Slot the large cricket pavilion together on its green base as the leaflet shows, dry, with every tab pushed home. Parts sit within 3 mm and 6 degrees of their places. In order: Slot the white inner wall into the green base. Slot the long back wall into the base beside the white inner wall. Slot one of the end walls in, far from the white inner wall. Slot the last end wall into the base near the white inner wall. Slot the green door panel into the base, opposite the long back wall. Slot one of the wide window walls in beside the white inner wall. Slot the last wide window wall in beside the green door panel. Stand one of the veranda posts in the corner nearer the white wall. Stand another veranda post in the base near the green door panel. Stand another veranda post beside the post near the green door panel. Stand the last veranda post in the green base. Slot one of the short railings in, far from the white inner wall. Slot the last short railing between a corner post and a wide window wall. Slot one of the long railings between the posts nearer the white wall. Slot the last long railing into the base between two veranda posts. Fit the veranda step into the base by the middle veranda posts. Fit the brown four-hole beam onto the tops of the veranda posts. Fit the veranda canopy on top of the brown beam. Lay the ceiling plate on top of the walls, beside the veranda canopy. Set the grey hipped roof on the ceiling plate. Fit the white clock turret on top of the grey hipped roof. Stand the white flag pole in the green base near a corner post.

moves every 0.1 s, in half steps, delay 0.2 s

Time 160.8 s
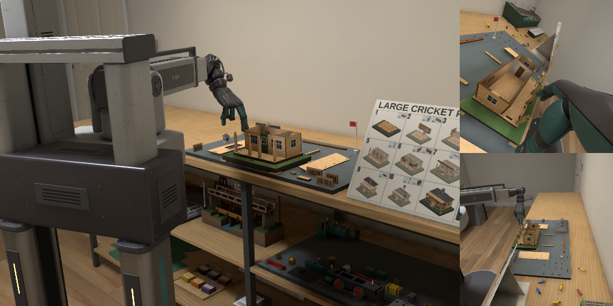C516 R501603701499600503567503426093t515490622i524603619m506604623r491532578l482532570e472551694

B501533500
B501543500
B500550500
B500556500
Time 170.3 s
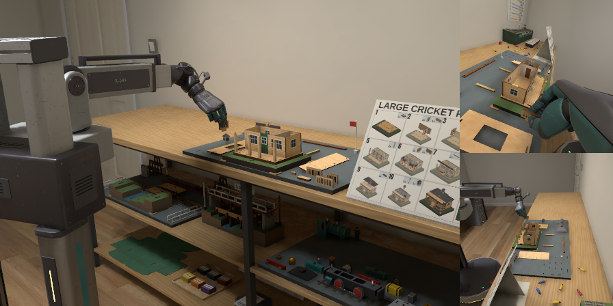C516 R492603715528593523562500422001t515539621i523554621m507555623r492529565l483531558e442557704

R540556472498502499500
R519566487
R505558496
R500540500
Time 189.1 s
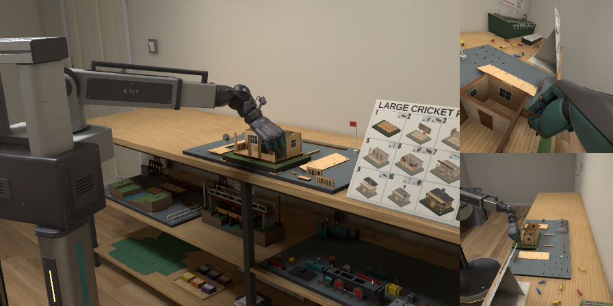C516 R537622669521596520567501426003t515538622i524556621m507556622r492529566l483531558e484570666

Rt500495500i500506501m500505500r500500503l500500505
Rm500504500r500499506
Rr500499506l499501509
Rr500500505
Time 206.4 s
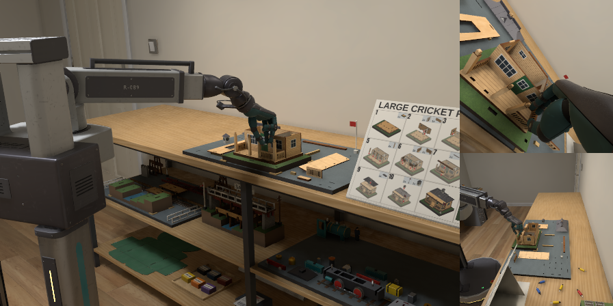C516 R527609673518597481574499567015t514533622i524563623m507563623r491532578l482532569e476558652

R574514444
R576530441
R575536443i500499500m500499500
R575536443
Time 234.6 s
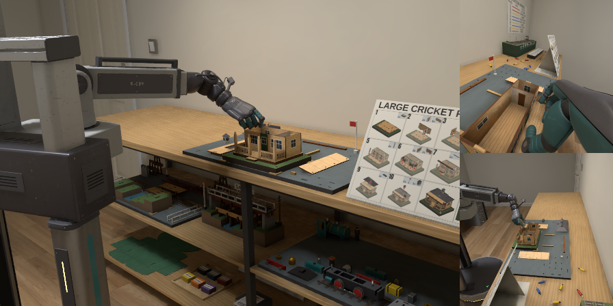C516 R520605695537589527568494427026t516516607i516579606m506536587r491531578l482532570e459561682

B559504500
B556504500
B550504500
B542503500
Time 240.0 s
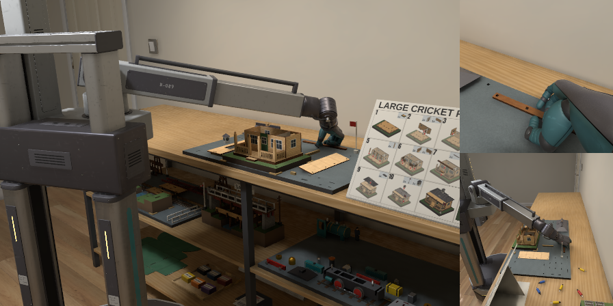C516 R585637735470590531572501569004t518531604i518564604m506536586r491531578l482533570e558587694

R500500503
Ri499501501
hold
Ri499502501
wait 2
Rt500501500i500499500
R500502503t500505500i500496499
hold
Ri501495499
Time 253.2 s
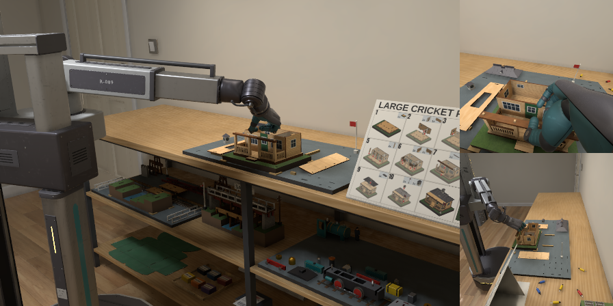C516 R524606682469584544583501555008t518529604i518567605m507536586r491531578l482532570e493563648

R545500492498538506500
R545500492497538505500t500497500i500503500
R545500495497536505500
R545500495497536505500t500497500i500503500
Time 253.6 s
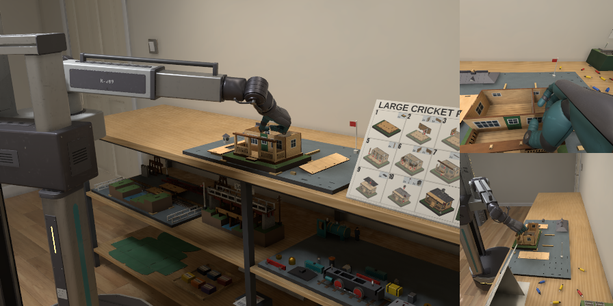C516 R534606680478584550595507530012t517526604i517570605m507536586r491531578l482532571e495562649

R546498494497538505500t500497501
R546498494497538505500i499503500
R545500495497536505500t499498501
R545500495495536507500t499498501i499503500
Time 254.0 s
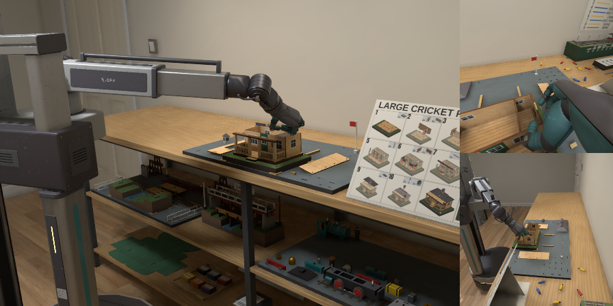C516 R545606678489584553599511503017t517523604i517573605m507536586r491531578l482532571e498560653

R546498494495538507500t500498501
R546498494497538505500t500497501i500503500
R545498495497536505500
R545500495497536505500t499497501i499503501
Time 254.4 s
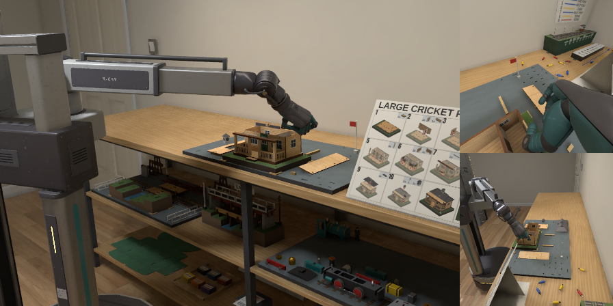C516 R556606676499585553595516475021t516520605i516576605m507536586r491531578l482532571e503559658

R545500495497538505500t499497501i499502502
R545508495497538508500t499496501i499503503
R545518495497536508500t499496502i499503504
R541540497497532505500t499497502
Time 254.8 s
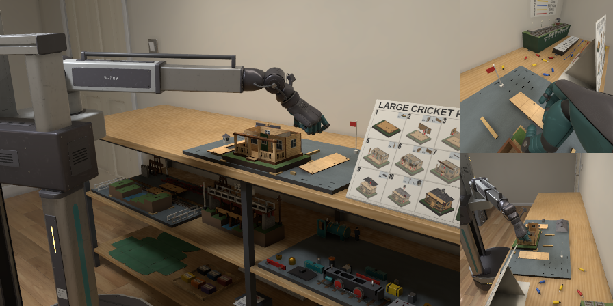C516 R566606674510586550584520450026t516516607i516580606m507536586r491531578l482532571e510557664

R530570499496524502500
R517580500497514500500
R504574501499506502500
R499554502
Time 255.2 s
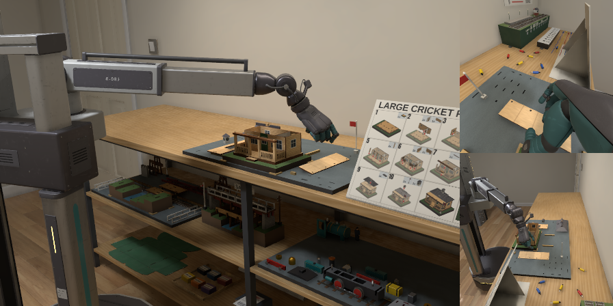C516 R575615673518587546569522431032t515513609i515583610m507536586r491531578l482532571e519564669

R499534502
R498518503
hold
hold
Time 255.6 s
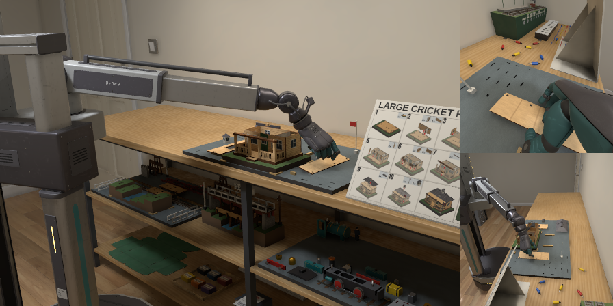C516 R576628672518587545567522430032t515512609i515583610m507536586r491531578l482532571e521575669

R500498503
hold
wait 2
R500502500
R501504498
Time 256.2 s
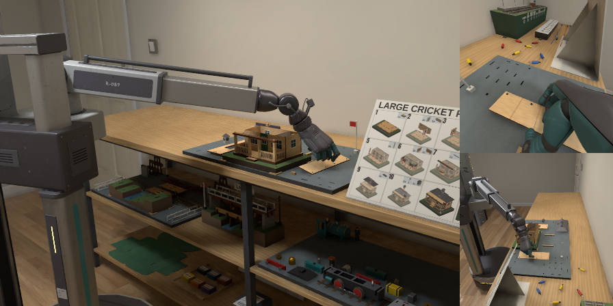C516 R576629673518587545567522430032t515512609i515583610m507536586r491531578l482532571e521576670

R501506498497500500500
R501506498
R500508500
R500508500
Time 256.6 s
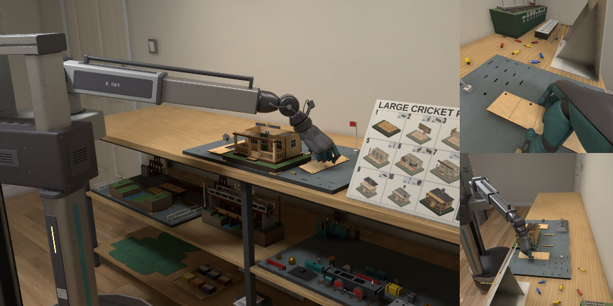C516 R576630672518588544567522429032t515512609i515583610m507536586r491531578l482532571e521577669

R499508502
R498508503
R497508505
R497508505
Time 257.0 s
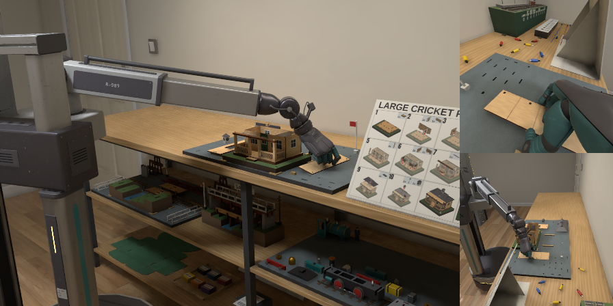C516 R577632671518588544567522429032t515512609i515583610m507536586r491531578l482532571e521578669

R498508503
R499498502
hold
hold
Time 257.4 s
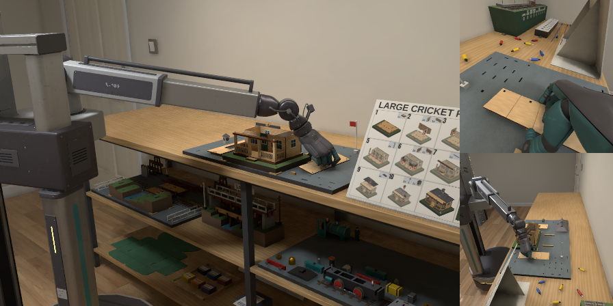C516 R576633672518588544568521429032t515512609i515582610m507536586r491531578l482532571e521580669

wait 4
R500502503
R500504503t501502498i501498497
Rt501506497i501495495
Rt501506497i501495496
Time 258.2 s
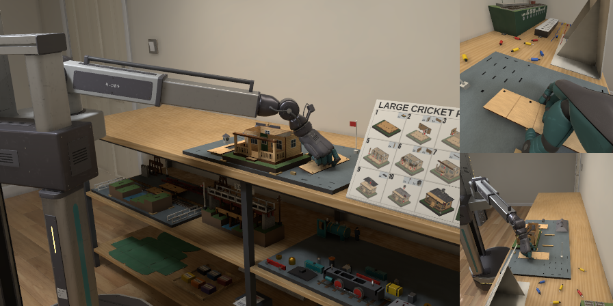C516 R576633672518588544567521429032t515512609i515582610m507536586r491531578l482532571e521580669

Rt501501499i501495498
R499500502t500501500i500497500r500500499
R499504502t500504499i501494499m500499497r500499497l501500498
R498506503t500506499i501494499m500498496r500499496l502499496
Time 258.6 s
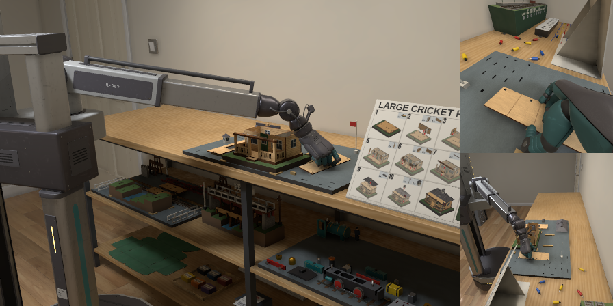C516 R576634672518588544567522429027t516516607i516580606m507536586r491531578l482532571e521580669

Rt499506499m500498496r500499496
R500506503m500498496r500499496l502500496
Rm500498496r500499496l502499496
Rm500499496r500499496l501499496
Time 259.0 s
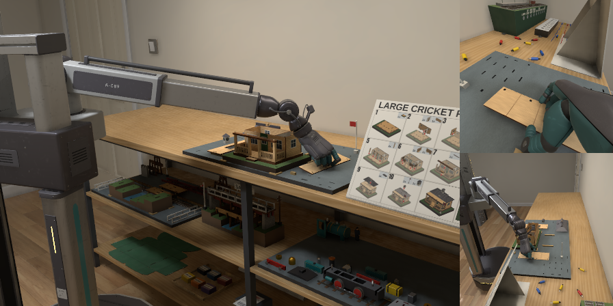C516 R576634672518588544568521429026t517516607i517580606m507534582r492530575l483531567e521580669

Rm500499496r500499496l501499496
Rm500499496r500499496
Rm500499496r500499496l500500498
Rm500499496r500499496l500500498
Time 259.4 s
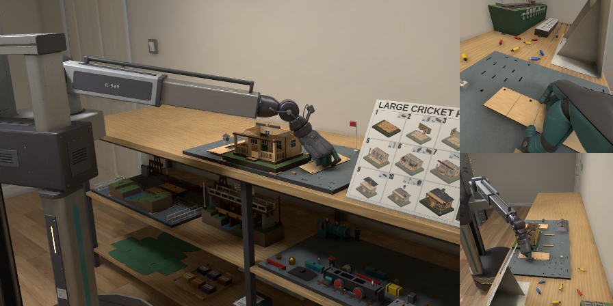C516 R576634672518588544567521429025t517516607i517579606m507533577r492529571l484530561e521581669

hold
Rm500500497r500500496l500501499
R500500503
hold
R499498504
R498490503t499505499r500501498
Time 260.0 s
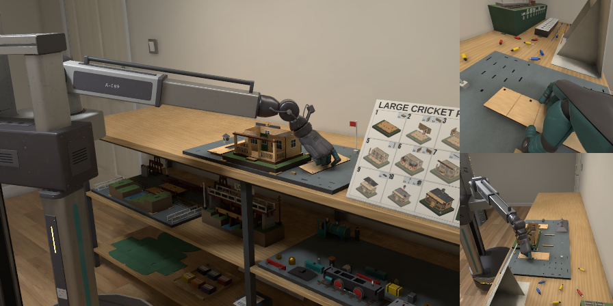C516 R576634672518588544567521429025t516516607i516580606m507532571r492528566l483531558e521580669

R498482503i500495499m500501500
R499472502
R500466503m500500501
R500470503
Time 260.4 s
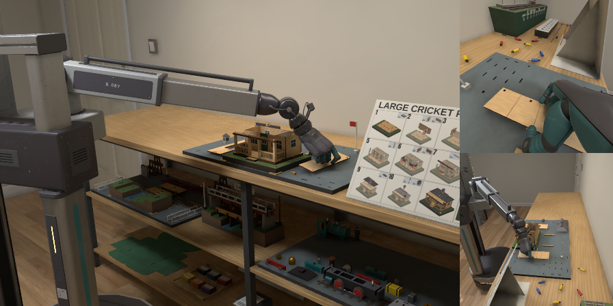C516 R576632672518588544567522429025t515516607i516580606m507532571r492529565l483531557e521579669

R499480502
hold
hold
hold
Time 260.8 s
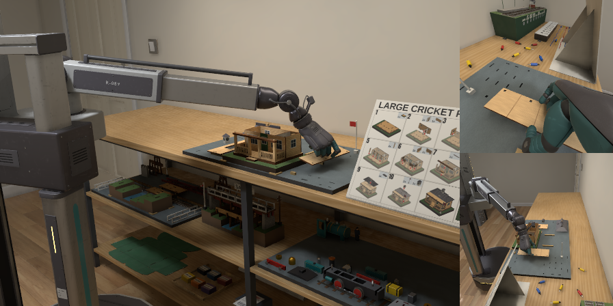C516 R576626672518588544567522429025t515516607i516580606m507532572r492529565l483531557e521574669

R499484504
R499466504
R498442503
R497418505
R487410508497508500500
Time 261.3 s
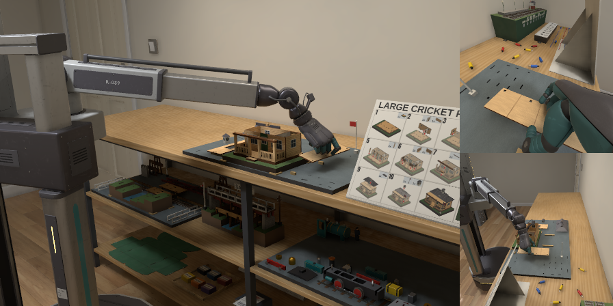C516 R576623672518588544567522429025t515516607i516580606m507532572r492529565l483531557e521571670

R475414511496520499500
R464440513496528499500
R455466515496534499500
R454488516493536500500
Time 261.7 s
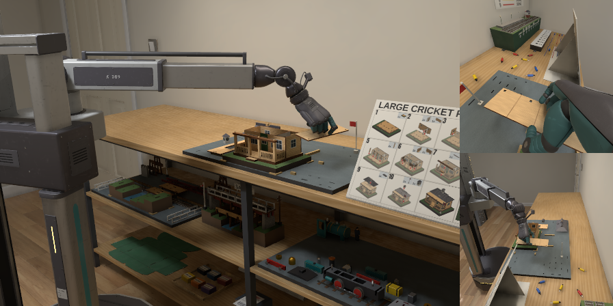C516 R574605673521589541562520424025t515516607i516580606m507532572r492529565l483531557e517555673

R454496516493536500500
R456500518493536500500
R454500516493538500500
R456502518493538500500
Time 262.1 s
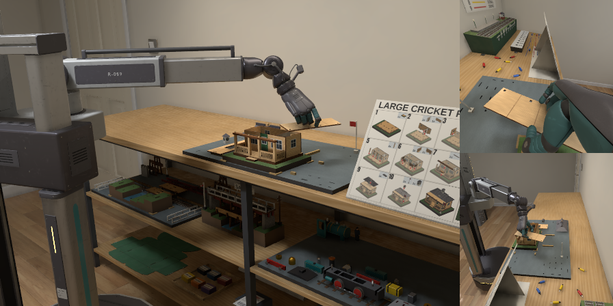C516 R564600675532590531541517410025t515516607i516580606m507532572r492529565l483531557e508551684

R456502518494538501500
R456502518494536501500
R456502518493536500500
R456502518493538500500
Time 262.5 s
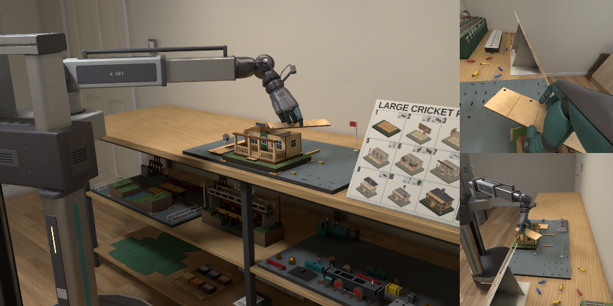C516 R555600678539591517513512402025t515516607i516580606m507532572r492529565l483531557e503552695

R456502518494538501500
R457504516494536501500
R458504517493536500500
R457502519493538500500
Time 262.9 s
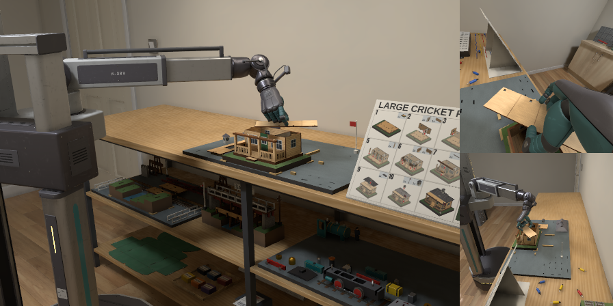C516 R545600681542591501486508401025t515516607i516580606m507532572r492529565l483531557e499553704

R458502517494538501500
R458502517494538501500
R458502517494536501500
R460504515493536503500
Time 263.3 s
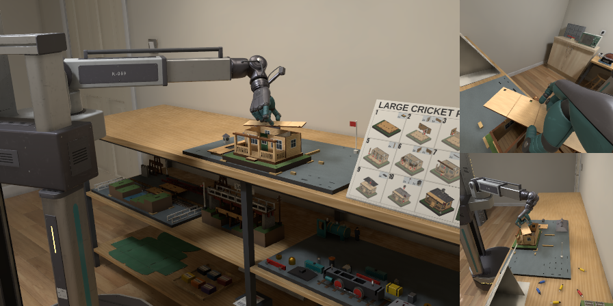C516 R535600683541590485459504409025t515516607i516580606m507532572r492529565l483531557e498554712

R462506515494534501500
R468514514494530501500
R475524511496522502500
R485526507499514502500
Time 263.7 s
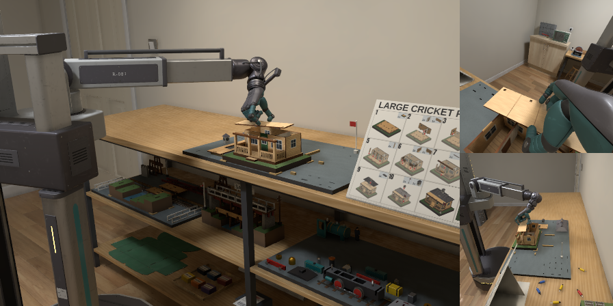C516 R526601686536589471437501423025t515516607i516580606m507532572r492529565l483531557e499556718

R493522503
R499512502
hold
hold
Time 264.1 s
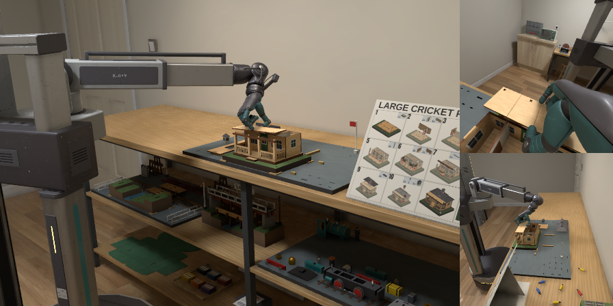C516 R523606687532588466428499430025t515516607i516580606m507532572r492529565l483531557e500561719

hold
R500504500502500501500
R501506498505500503500
R501506498505500503500
R500506500505502503500
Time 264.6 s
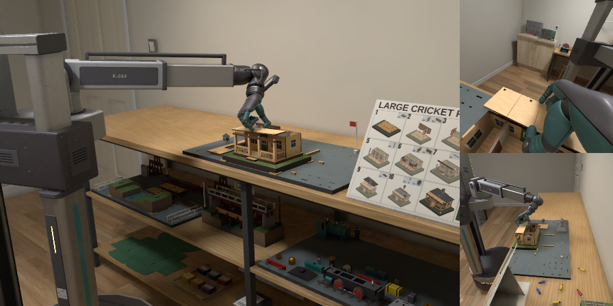C516 R523607687532589466428499430025t515516607i516580606m507532572r492529565l483531557e500561719

hold
Rt501505499r499501499l501500502
R499500502
hold
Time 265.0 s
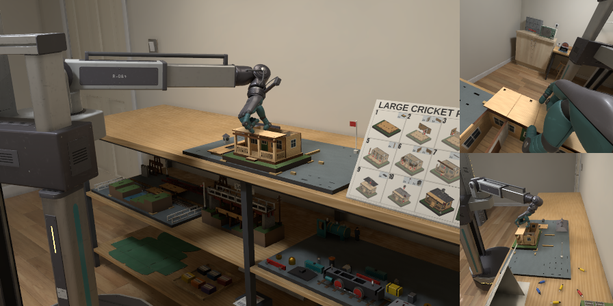C516 R523608686529591469428500431025t515516607i516580606m507532572r492529565l483531557e502561717

hold
hold
R500498503499498502500
R500498503499496502500
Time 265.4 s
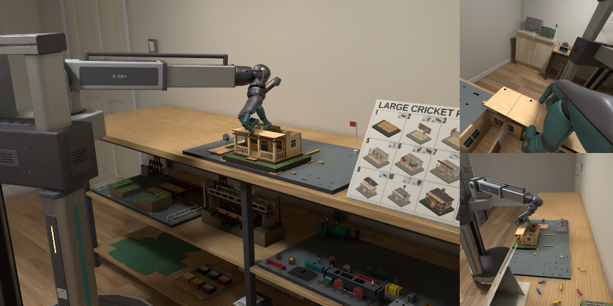C516 R523608686529591469428500431025t516516607i516580606m507532572r492529565l483531558e501562717

R499500502
hold
hold
hold
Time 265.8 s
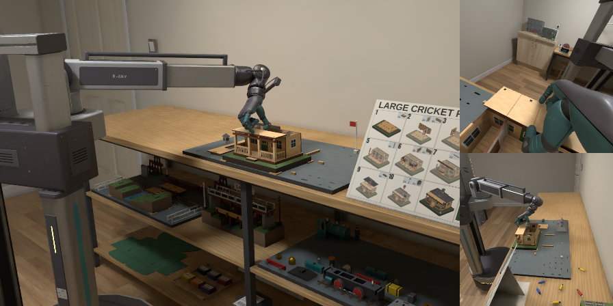C516 R523608686529591470429499430025t516516607i516580606m507532572r492529565l483531558e501562717

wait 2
R499504502
R499508502
R500508503
R500508503
R500500503
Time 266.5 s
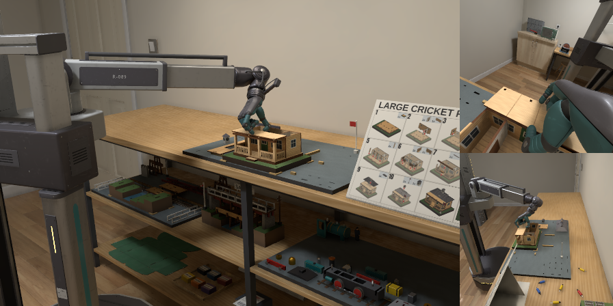C516 R522609686529591469429499430025t516516607i516580606m507532572r492529565l483531558e501563717

R500498503
hold
hold
hold
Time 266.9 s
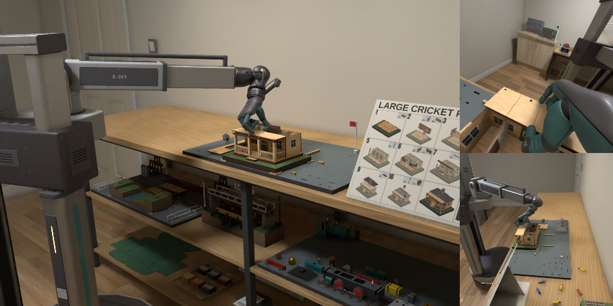C516 R522609686529591469429499430025t516516607i516580606m507532572r492529565l483531558e501563717

hold
R500494503
R499490502
R499490502
R499492502
hold
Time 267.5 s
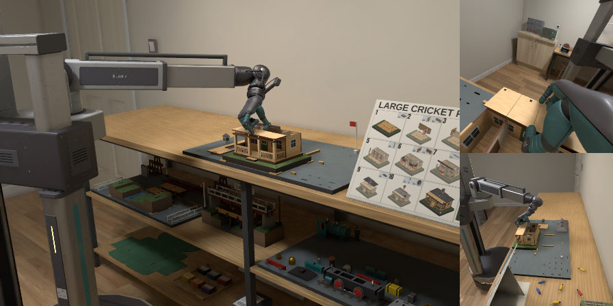C516 R522608686529591470429499430025t516516607i516580606m507532572r492529565l483531558e501562717

hold
hold
R500502503498500499500
hold
R499502504498498496500
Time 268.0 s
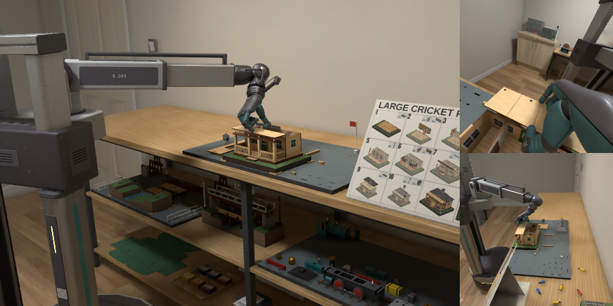C516 R522607686529591470429499430025t516516607i516580606m507532572r492529565l483531558e501561717

R499504504
R500502503
hold
hold
